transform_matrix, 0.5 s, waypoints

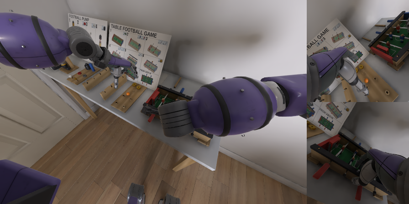R 415 -16 846, 5 0 -100, 96 -28 5, 34, tips 15 22 124, 23 72 126, 6 72 126, -10 40 65. L 527 242 911, 0 0 -100, -86 52 0, 96, tips 15 12 123, 23 -104 125, 6 -106 125, -10 -40 66. Base. Head 14 52. Camera 178 19 1237, 60 15 -78, 25 -97 0
right matrix: 0.280 0.959 0.048 0.415 0.960 -0.280 0.002 -0.016 0.015 0.046 -0.999 0.846; gripper: 0.034; thumb: 0.015 0.022 0.124; index: 0.023 0.072 0.126; middle: 0.006 0.072 0.126; ring: -0.010 0.040 0.065
left matrix: -0.518 -0.855 -0.001 0.527 -0.855 0.518 0.002 0.242 -0.002 0.002 -1.000 0.911; gripper: 0.096; thumb: 0.015 0.012 0.123; index: 0.023 -0.104 0.125; middle: 0.006 -0.106 0.125; ring: -0.010 -0.040 0.066
base: 0.000 0.000 0.000
head: 0.248 0.901

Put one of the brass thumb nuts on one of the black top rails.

right matrix: 0.279 0.960 0.039 0.426 0.960 -0.279 0.001 -0.044 0.012 0.037 -0.999 0.895; thumb: 0.015 0.023 0.124; index: 0.023 0.071 0.125; middle: 0.006 0.072 0.125; ring: -0.010 0.040 0.066
left matrix: -0.366 -0.931 -0.002 0.553 -0.931 0.366 0.002 0.238 -0.001 0.003 -1.000 0.903; gripper: 0.085; thumb: 0.015 -0.001 0.125; index: 0.023 -0.097 0.126; middle: 0.006 -0.096 0.126; ring: -0.010 -0.040 0.067
head: 0.240 0.894
